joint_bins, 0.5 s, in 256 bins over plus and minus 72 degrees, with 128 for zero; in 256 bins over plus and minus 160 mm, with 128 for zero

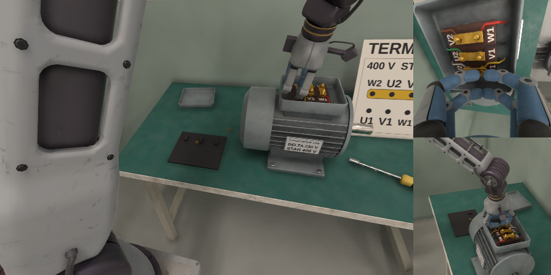R joints 35 22 98 15 56 142, 807 -281 228, 20 12 -97, -98 10 -19, 5, tips 19 -11 130, 18 10 130, -18 6 130, -18 -6 130. Torso joints 305. Base. Camera 275 -215 535, 70 23 -68, 25 -96 -7

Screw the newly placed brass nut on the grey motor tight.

126 126 131 124 120 161 0 128 129 128 128 128 129 128 128 128 128 128 128 128 128 128 128
